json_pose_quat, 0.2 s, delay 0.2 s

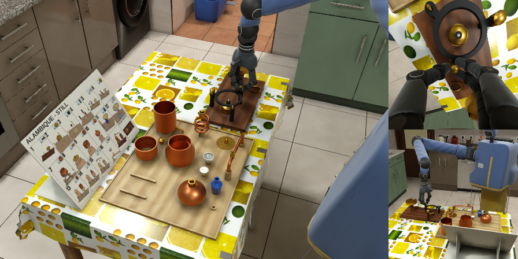R 744 -271 113, 0 0 -100, 100 -2 0, 8, tips 0 -16 177, 15 13 178, -15 16 178. Base. Camera -27 792 1046, 52 -53 -67, -71 -71 0
{"arm": {"position": [0.744, -0.271, 0.113], "rotation": [0.001, 0.716, 0.698, 0.000], "gripper": 0.008, "thumb": [0.000, -0.016, 0.177], "index": [0.015, 0.013, 0.178], "middle": [-0.015, 0.016, 0.178]}, "base": [0.000, 0.000, 0.000]}

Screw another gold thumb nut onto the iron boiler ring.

{"arm": {"position": [0.743, -0.270, 0.112], "rotation": [0.001, 0.736, 0.677, 0.000], "gripper": 0.012, "thumb": [0.000, -0.018, 0.177], "index": [0.015, 0.016, 0.178], "middle": [-0.015, 0.019, 0.178]}}
